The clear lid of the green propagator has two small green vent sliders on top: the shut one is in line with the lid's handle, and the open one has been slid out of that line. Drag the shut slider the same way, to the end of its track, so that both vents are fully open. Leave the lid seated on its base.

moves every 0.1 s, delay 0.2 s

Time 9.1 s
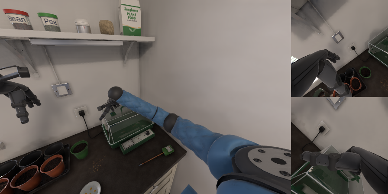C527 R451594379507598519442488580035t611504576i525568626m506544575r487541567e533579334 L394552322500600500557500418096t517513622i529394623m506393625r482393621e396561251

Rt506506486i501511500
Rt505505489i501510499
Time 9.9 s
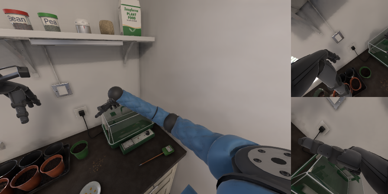C527 R451594379507598519442488580041t622511554i528593625m506544575r487541567e533579334 L394552322500600500557500418096t517513622i529394623m506393625r482393621e396561251

R502503499
R502504499
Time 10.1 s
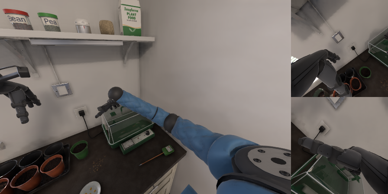C527 R451595379507598519442488580041t622511554i528594625m506544575r487541567e533579334 L394552322500600500557500418096t517513622i529394623m506393625r482393621e396561251

R501504499
R501504499
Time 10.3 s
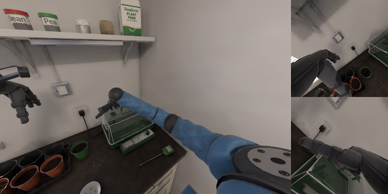C527 R451596379507598519442489580041t622511554i528594625m506544575r487541567e534580334 L394552322500600500557500418096t517513622i529394623m506393625r482393621e396561251

R502505499
R502505499
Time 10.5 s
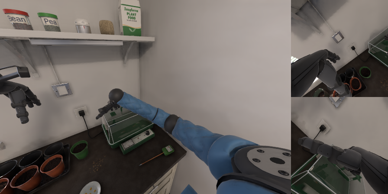C527 R451597379507598519442489580041t622511554i528594625m506544575r487541567e534580334 L394552322500600500557500418096t517513622i529394623m506393625r482393621e396561251

R502505499
R501504499
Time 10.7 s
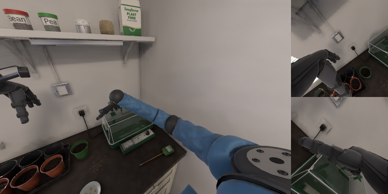C527 R452599379507598519442489580041t622511554i528594625m506544575r487541567e535581334 L394552322500600500557500418096t517513622i529394623m506393625r482393621e396561251

R501504499
R501504498
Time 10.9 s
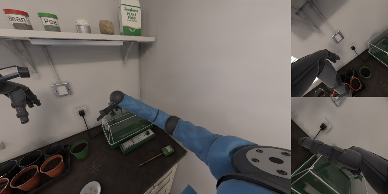C527 R452600379507598519442489580041t622511554i528594625m506544575r487541567e535582333 L394552322500600500557500418096t517513622i529394623m506393625r482393621e396561251

R501504499
R501504499
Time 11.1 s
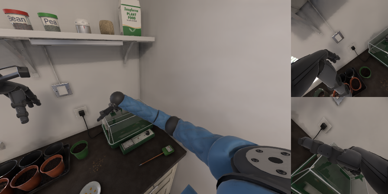C527 R452601379507598519442489580041t622511554i528594625m506544575r487541567e535582333 L394552322500600500557500418096t517513622i529394623m506393625r482393621e396561251

R501504499
R501503499
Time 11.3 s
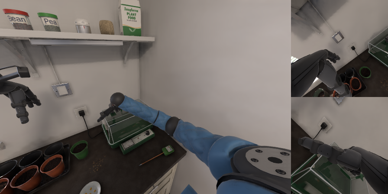C527 R452602379507598519442488580041t622511554i528594625m506544575r487541567e536583333 L394552322500600500557500418096t517513622i529394623m506393625r482393621e396561251

R501501498
hold
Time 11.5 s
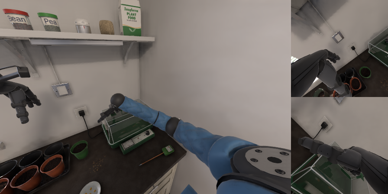C527 R452604379507598519442488580041t622511554i528594625m506544575r487541567e536584333 L394552322500600500557500418096t517513622i529394623m506393625r482393621e396561251

R501499498
hold
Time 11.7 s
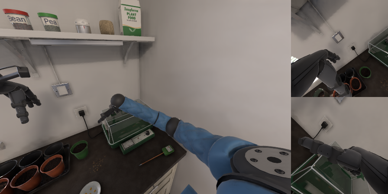C527 R452604379507598519442489580041t622511554i528594625m506544575r487541567e536584333 L394552322500600500557500418096t517513622i529394623m506393625r482393621e396561251

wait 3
R500499499
R500500500
R499500500
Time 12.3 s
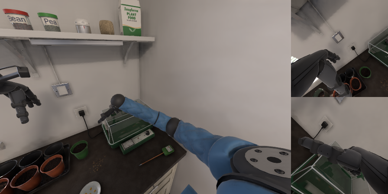C527 R452604379507598519442489580041t622511554i528594625m506544575r487541567e536584333 L394552322500600500557500418096t517513622i529394623m506393625r482393621e396561251

R499500500
R500499501
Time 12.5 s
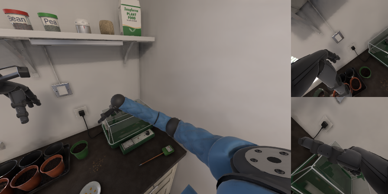C527 R452605380507598519442489580041t622511554i528594625m506544575r487541567e536584333 L394552322500600500557500418096t517513622i529394623m506393625r482393621e396561251

R500499501
R500498501
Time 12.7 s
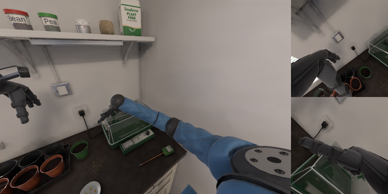C527 R452605380507598519442489580041t622511554i528594625m506544575r487541567e536584332 L394552322500600500557500418096t517513622i529394623m506393625r482393621e396561251

R499498501
R499498502
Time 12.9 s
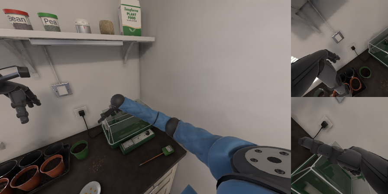C527 R452605380507598519442489580041t622511554i528594625m506544575r487541567e536584332 L394552322500600500557500418096t517513622i529394623m506393625r482393621e396561251

R499499502
R498499502i500501500
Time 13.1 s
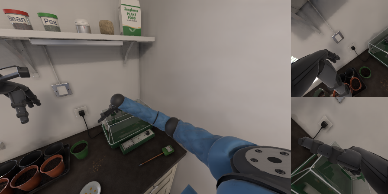C527 R451605381507598519442488580041t622511554i528593625m506544575r487541567e535584333 L394552322500600500557500418096t517513622i529394623m506393625r482393621e396561251

R498498502
R498498501
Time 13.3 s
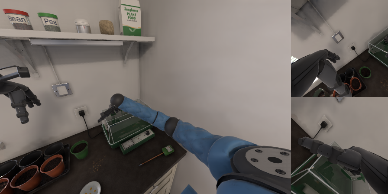C527 R451605382507598519442489580041t622511554i528593625m506544575r487541567e535583333 L394552323500600500557500418096t517513622i529394623m506393625r482393621e396561251

R498498501
R498498501
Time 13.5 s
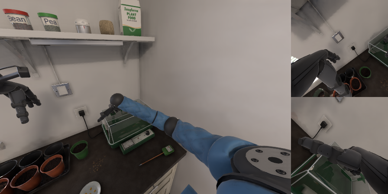C527 R450605382507598519442489580041t622511554i528594625m506544575r487541567e534583333 L394552323500600500557500418096t517513622i529394623m506393625r482393621e396561251

R499498502
R499499502i500500499
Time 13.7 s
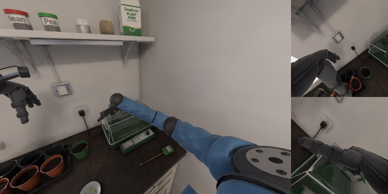C527 R450605383507598519442489580041t622511554i528594625m506544575r487541567e533583333 L394552322500600500557500418096t517513622i529394623m506393625r482393621e396561251

R499499501
R499499501
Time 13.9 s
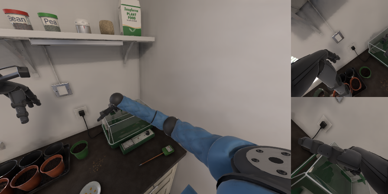C527 R450605384507598519442489580041t622511554i528594625m506544575r487541567e533582333 L394552322500600500557500418096t517513622i529394623m506393625r482393621e396561251

R499499502i500501500
R499499502i500501501
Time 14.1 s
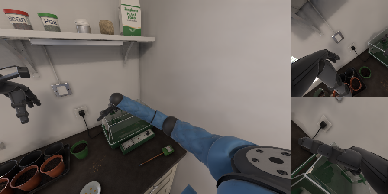C527 R449605384507598519442489580041t622511554i528593624m506544575r487541567e532582333 L394552322500600500557500418096t517513622i529394623m506393625r482393621e396561251

R499499501i500499501
R499499501i500498501
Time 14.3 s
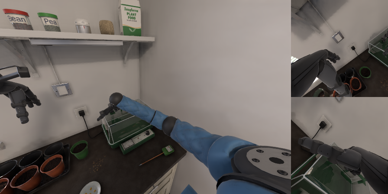C527 R449605385507598519442489580041t622511554i528594624m506544575r487541567e532582333 L394552322500600500557500418096t517513622i529394623m506393625r482393621e396561251

Ri500499501
hold
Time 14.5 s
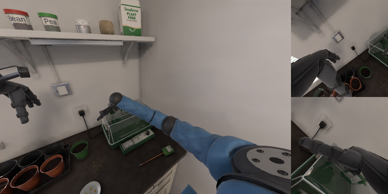C527 R448605385507598519442489580041t622511554i528593625m506544575r487541567e531582333 L394552322500600500557500418096t517513622i529394623m506393625r482393621e396561251

R501498499i500502500
Ri500502499
Ri500504498
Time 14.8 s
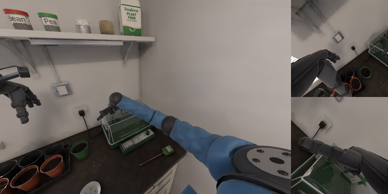C527 R448605385507598519442489580041t622511554i528593626m506544575r487541567e531582333 L394552322500600500557500418096t517513622i529394623m506393625r482393621e396561251

Ri501506498
R500499500i500504498
R499499501
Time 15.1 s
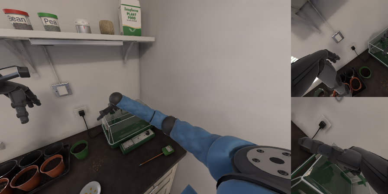C527 R448605386507598519442489580041t622511554i528594625m506544575r487541567e531581333 L394552322500600500557500418096t517513622i529394623m506393625r482393621e396561251

R498498501i500497500
R498498501i499494502
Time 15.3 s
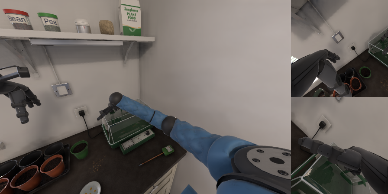C527 R448605386507598519442489580043t622511554i528597624m506544575r487541567e531581333 L394552322500600500557500418096t517513622i529394623m506393625r482393621e396561251

R499498502i499494502
R499498502i500497501
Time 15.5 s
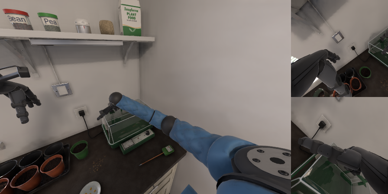C527 R448605386507598519442489580043t622511554i528597623m506544575r487541567e530581333 L394552322500600500557500418096t517513622i529394623m506393625r482393621e396561251

R498498501i500501500
R498498501i500503500
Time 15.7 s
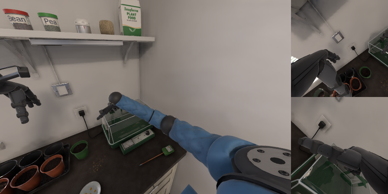C527 R447605387507598519442489580041t622511554i528592625m506544575r487541567e530581333 L394552322500600500557500418096t517513622i529394623m506393625r482393621e396561251

Ri501505499
R500499500i501506499
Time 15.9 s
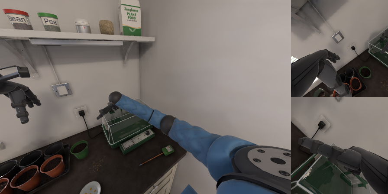C527 R447605388507598519442489580040t622511554i528591625m506544575r487541567e529580333 L394552322500600500557500418096t517513622i529394623m506393625r482393621e396561251

R500499501
hold
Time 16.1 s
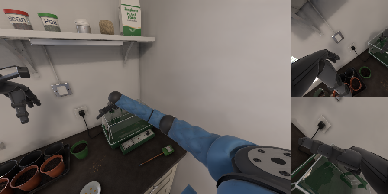C527 R446605388507598519442489580041t622511554i528594625m506544575r487541567e529580333 L394552322500600500557500418096t517513622i529394623m506393625r482393621e396561251

R499498500i500498500
Ri499495501
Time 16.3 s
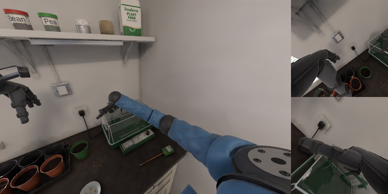C527 R446605388507598519442489580043t622511554i528597624m506544575r487541567e529580333 L394552322500600500557500418096t517513622i529394623m506393625r482393621e396561251

Ri499493501
Ri500496501
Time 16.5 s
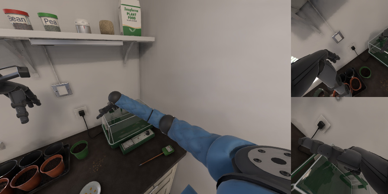C527 R446605389507598519442489580043t622511554i528597624m506544575r487541567e528580333 L394552322500600500557500418096t517513622i529394623m506393625r482393621e396561251

R500499499i500501500
hold
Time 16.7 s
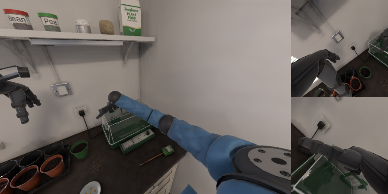C527 R446605389507598519442489580041t622511554i528593625m506544575r487541567e528580333 L394552322500600500557500418096t517513622i529394623m506393625r482393621e396561251

hold
R500498500
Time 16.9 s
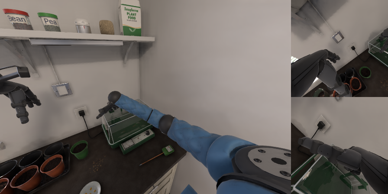C527 R446605389507598519442489580040t622511554i528592625m506544575r487541567e528580332 L394552322500600500557500418096t517513622i529394623m506393625r482393621e396561251

hold
R500499499
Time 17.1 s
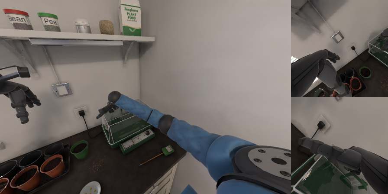C527 R446605389507598519442489580041t622511554i528593625m506544575r487541567e528580332 L394552322500600500557500418096t517513622i529394623m506393625r482393621e396561251

Ri500501499
Ri500502499
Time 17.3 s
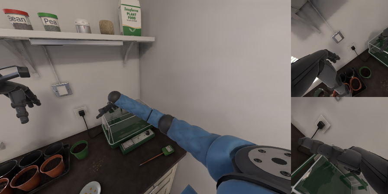C527 R445605389507598519442488580041t622511554i528593625m506544575r487541567e528579332 L394552322500600500557500418096t517513622i529394623m506393625r482393621e396561251

Ri500503499
hold
Ri500504500
hold
Ri500502501
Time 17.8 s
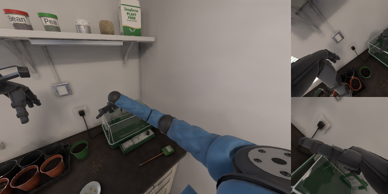C527 R445605389507598519442488580041t622511554i528593624m506544575r487541567e527579332 L394552322500600500557500418096t517513622i529394623m506393625r482393621e396561251

R500498500
Ri500500501
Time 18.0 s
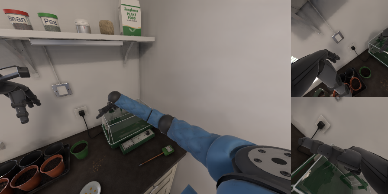C527 R445605389507598519442488580042t622511554i528595625m506544575r487541567e527579333 L394552323500600500557500418096t517513622i529394623m506393625r482393621e396561251

R501499500i500499499
R501499500i500504498
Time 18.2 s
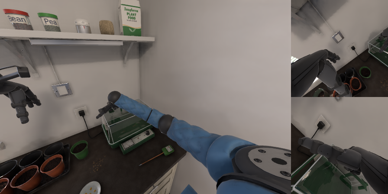C527 R445605389507598519442488580041t622511554i528594626m506544575r487541567e527579333 L394552323500600500557500418096t517513622i529394623m506393625r482393621e396561251

Ri501506497
R500498499i500503498
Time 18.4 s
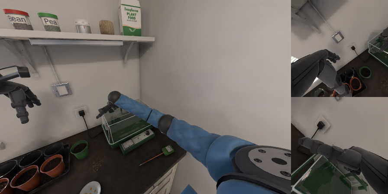C527 R445605390507598519442488580041t622511554i528593625m506544575r487541567e527579333 L394552323500600500557500418096t517513622i529394623m506393625r482393621e396561251

Ri500501499
Ri500500501
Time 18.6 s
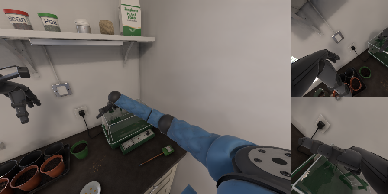C527 R445605390507598519442489580042t622511554i528595624m506544575r487541567e527579333 L394552322500600500557500418096t517513622i529394623m506393625r482393621e396561251

Ri500497502
R501499499i499494502
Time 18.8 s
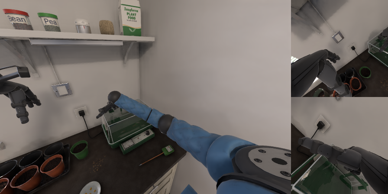C527 R445605390507598519442488580042t622511554i528595623m506544575r487541567e527579333 L394552323500600500557500418096t517513622i529394623m506393625r482393621e396561251

Ri500496502
R501499499i500501500
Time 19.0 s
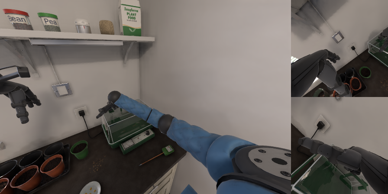C527 R445605390507598519442488580041t622511554i528593625m506544575r487541567e527579333 L394552323500600500557500418096t517513622i529394623m506393625r482393621e396561251

R501498498
R501497497
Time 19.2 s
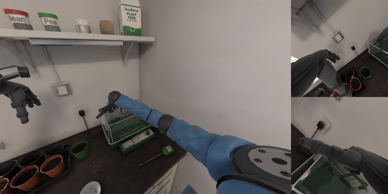C527 R445605390507598519442488580039t622511554i528591626m506544575r487541567e527579332 L394552322500600500557500418096t517513622i529394623m506393625r482393621e396561251

R503495496
R504492495
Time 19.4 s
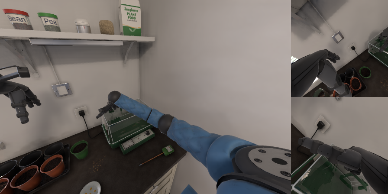C527 R445605390507598519442488580040t622511554i528593625m506544575r487541567e527579332 L394552322500600500557500418096t517513622i529394623m506393625r482393621e396561251

R505489494
R507487492
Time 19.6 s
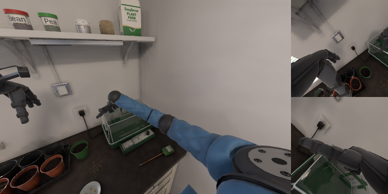C527 R446604389507598519442488580041t622511554i528593625m506544575r487541567e528579333 L394552322500600500557500418096t517513622i529394623m506393625r482393621e396561251

R508484490
R508482489i500501500
